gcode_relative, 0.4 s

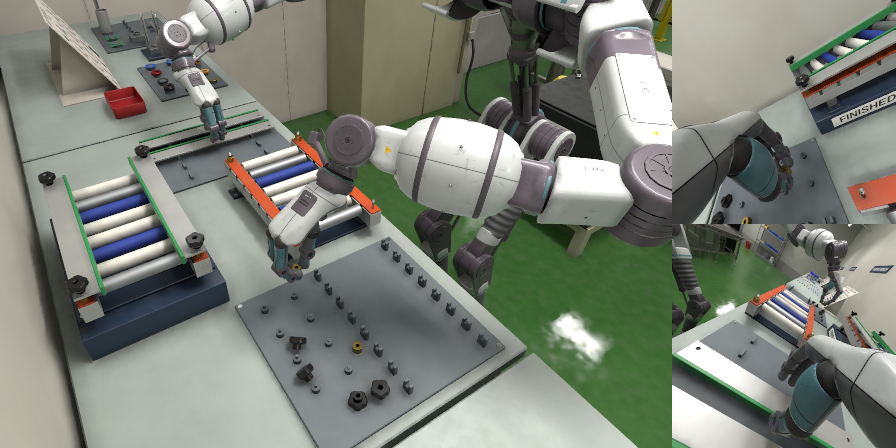R 707 -408 54, 0 2 -100, -1 100 2, 53, tips 21 22 153, 34 94 155, 9 95 155. L 776 230 104, 0 -1 -100, -98 -19 0, 5, tips 21 -44 153, 33 -71 154, 8 -68 154. Base. Camera 1034 774 723, -40 -64 -66, -85 53 0

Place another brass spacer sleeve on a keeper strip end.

T1 G91 G1 X0.0 Y0.0 Z0.0 A0.0 B0.0 C0.0 S53.1
T2 G91 G1 X-43.4 Y-17.4 Z22.3 A-0.2 B0.0 C-14.4 S0.0
T2 M100 (thumb) -1.1 0.4 0.1
